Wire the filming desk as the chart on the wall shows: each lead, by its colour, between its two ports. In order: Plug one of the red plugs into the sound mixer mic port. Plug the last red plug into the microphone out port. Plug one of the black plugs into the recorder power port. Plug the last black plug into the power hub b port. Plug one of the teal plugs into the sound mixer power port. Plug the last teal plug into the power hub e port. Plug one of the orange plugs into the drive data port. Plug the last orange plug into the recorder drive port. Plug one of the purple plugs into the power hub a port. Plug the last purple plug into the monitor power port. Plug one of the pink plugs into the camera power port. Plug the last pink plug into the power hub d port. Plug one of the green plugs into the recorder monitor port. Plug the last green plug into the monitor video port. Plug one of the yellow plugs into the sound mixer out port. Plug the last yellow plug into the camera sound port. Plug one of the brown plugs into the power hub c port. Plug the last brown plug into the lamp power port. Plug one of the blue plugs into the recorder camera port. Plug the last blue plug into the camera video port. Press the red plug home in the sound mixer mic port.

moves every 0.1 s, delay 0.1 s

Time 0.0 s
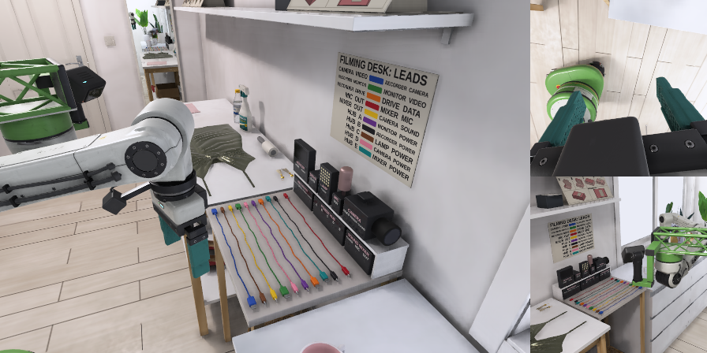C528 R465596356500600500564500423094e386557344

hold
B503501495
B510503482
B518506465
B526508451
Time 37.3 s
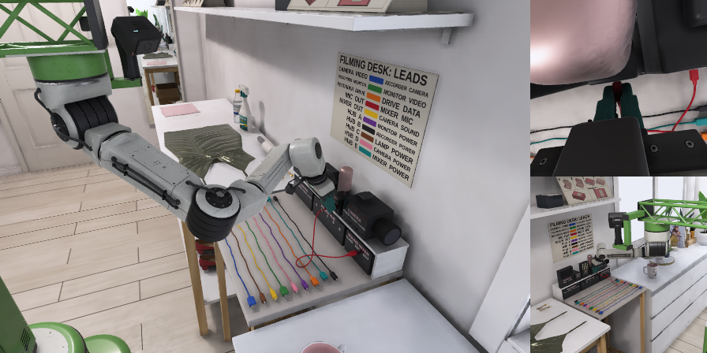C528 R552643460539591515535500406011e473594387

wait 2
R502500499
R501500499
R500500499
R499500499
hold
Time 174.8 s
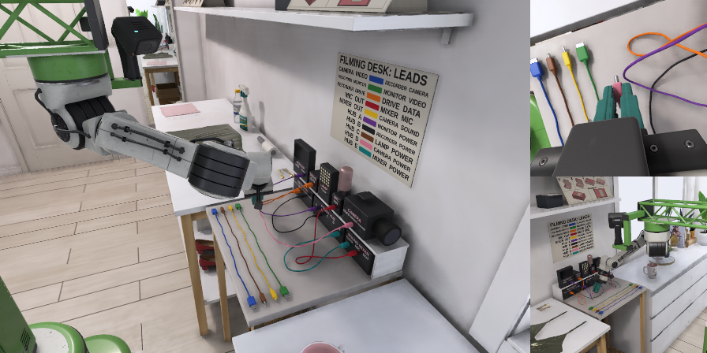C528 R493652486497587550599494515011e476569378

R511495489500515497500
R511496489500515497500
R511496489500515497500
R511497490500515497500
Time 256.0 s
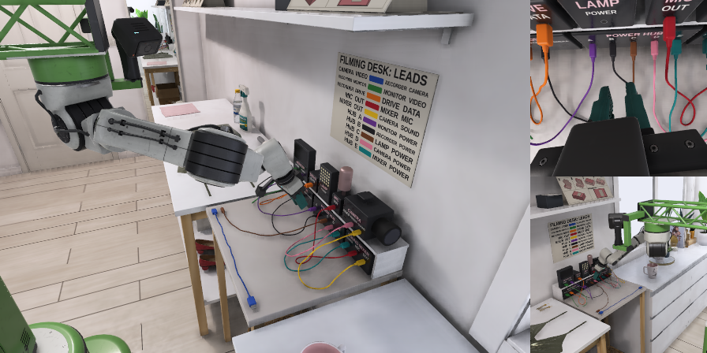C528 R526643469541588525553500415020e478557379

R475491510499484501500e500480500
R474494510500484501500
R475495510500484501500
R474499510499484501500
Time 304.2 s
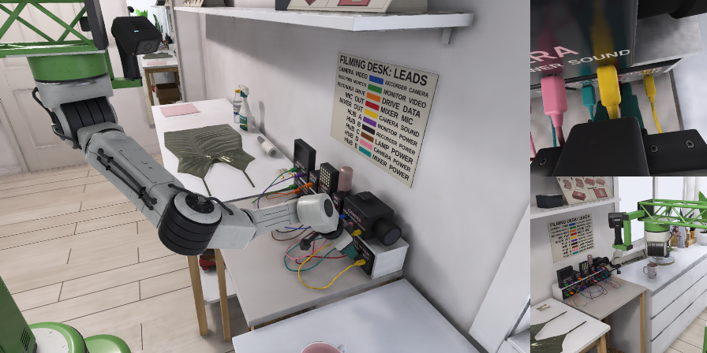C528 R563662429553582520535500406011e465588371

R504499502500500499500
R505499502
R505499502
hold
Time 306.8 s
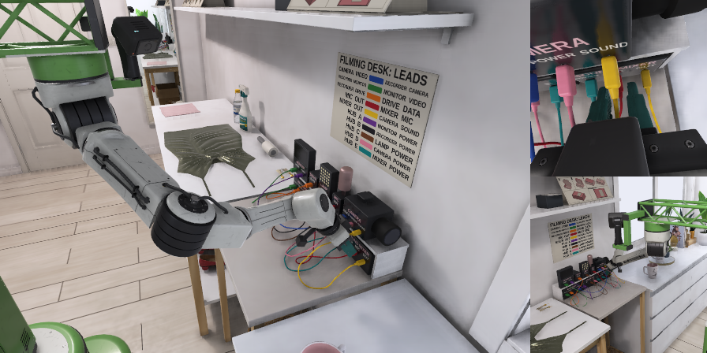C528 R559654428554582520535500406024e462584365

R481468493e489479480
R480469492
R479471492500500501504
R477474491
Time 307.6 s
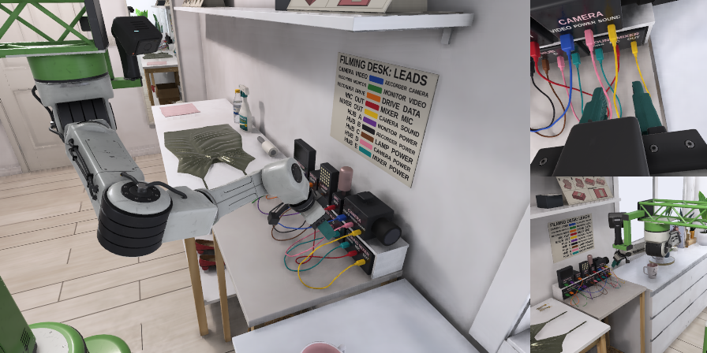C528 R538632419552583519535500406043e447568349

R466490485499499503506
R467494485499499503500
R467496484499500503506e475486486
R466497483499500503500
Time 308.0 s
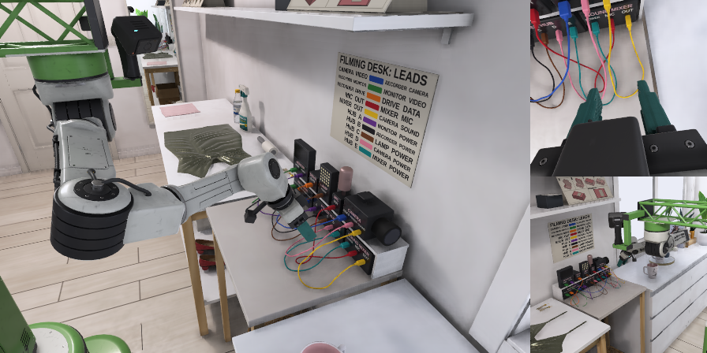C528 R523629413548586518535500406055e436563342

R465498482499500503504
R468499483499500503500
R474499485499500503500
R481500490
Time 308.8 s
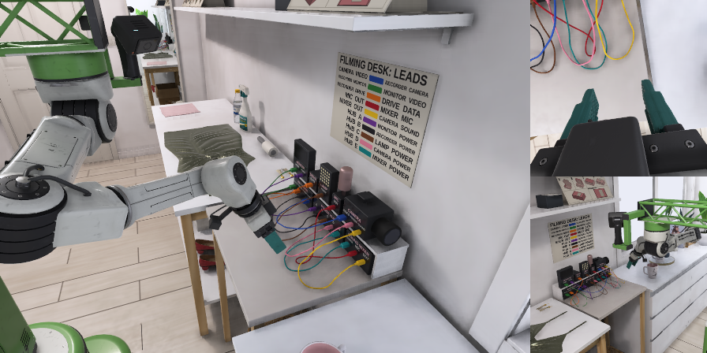C528 R506628404544588517535500406059e420559336

hold
hold
R500500500500500500504
R500500500500500500497
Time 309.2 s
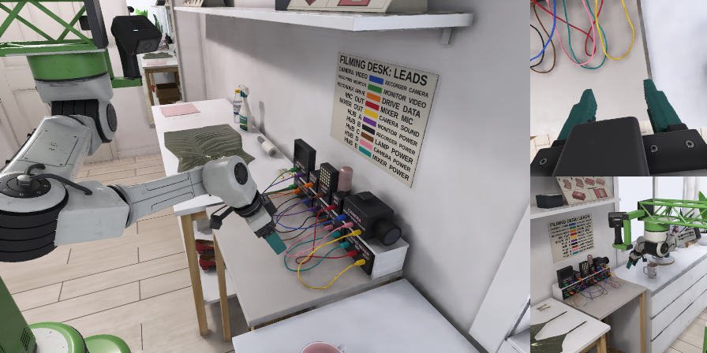C528 R506629404544588517535501406064e420559336

hold
hold
hold
hold
hold
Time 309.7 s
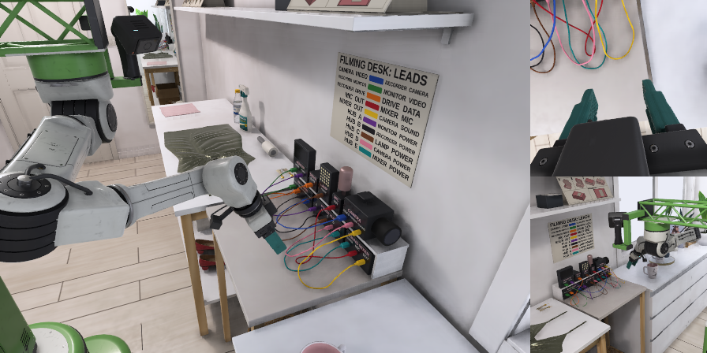C528 R506629404544588517535501406061e420559336

hold
hold
hold
hold
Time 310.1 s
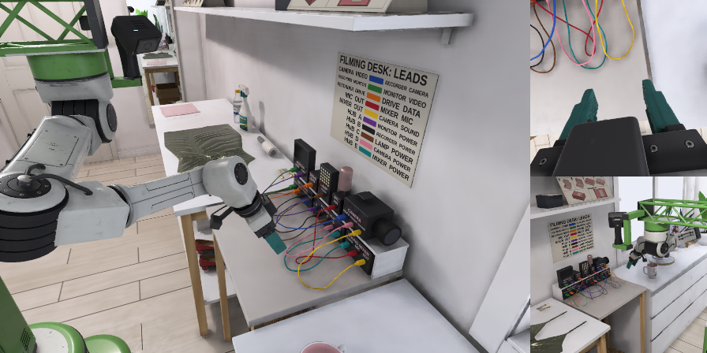C528 R506629405544588517535501406061e420559336

hold
hold
hold
hold
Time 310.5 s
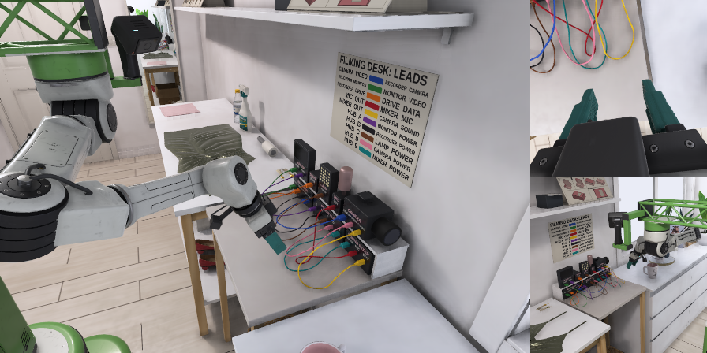C528 R506629405544588517535501406061e420559336

done
